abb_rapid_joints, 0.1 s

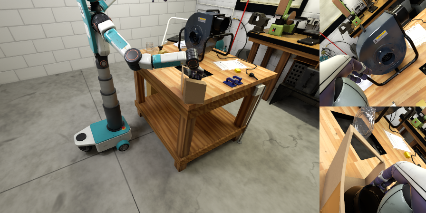R joints 18 65 9 60 87 -78 -59, 444 -633 969, 0 0 -100, 89 45 0, 63, tips 15 9 123, 22 85 123, 4 88 123, -13 81 120, -28 79 107. L joints 123 13 -80 81 -97 98 -112, 518 -51 1370, 0 0 -100, -100 0 0, 93, tips 15 10 122, 21 -103 119, 4 -105 123, -13 -106 119, -28 -102 98. Torso joints 462. Camera -217 -1347 1487, 39 68 -62, 87 -49 1
T_ROB_R: MoveAbsJ [17.9,64.7,8.9,60.0,86.7,-78.3,-58.7], vmax, fine, tool0;
T_ROB_R: g_MoveTo 62.9;
T_ROB_R: Set_thumb [14.8,8.6,123.1];
T_ROB_R: Set_index [21.7,85.4,122.7];
T_ROB_R: Set_middle [3.8,87.6,123.1];
T_ROB_R: Set_ring [-12.9,81.3,119.8];
T_ROB_R: Set_little [-27.8,78.6,107.1];
T_ROB_L: MoveAbsJ [123.2,12.8,-79.9,81.4,-96.8,97.9,-112.2], vmax, fine, tool0;
T_ROB_L: g_MoveTo 93.1;
T_ROB_L: Set_thumb [15.0,9.8,122.0];
T_ROB_L: Set_index [21.3,-103.4,119.1];
T_ROB_L: Set_middle [4.0,-104.9,122.9];
T_ROB_L: Set_ring [-12.6,-105.6,119.4];
T_ROB_L: Set_little [-28.4,-101.5,98.4];
Set_torso [462.5];

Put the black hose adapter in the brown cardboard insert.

T_ROB_R: MoveAbsJ [17.8,64.6,9.0,59.9,86.7,-78.3,-58.8], vmax, fine, tool0;
T_ROB_R: g_MoveTo 63.2;
T_ROB_R: Set_thumb [14.7,8.1,123.1];
T_ROB_R: Set_index [21.8,85.6,122.7];
T_ROB_R: Set_middle [4.1,87.3,123.0];
T_ROB_R: Set_ring [-12.9,82.2,119.8];
T_ROB_R: Set_little [-27.6,81.0,106.0];
T_ROB_L: MoveAbsJ [123.3,12.7,-79.9,81.4,-96.8,97.9,-112.3], vmax, fine, tool0;
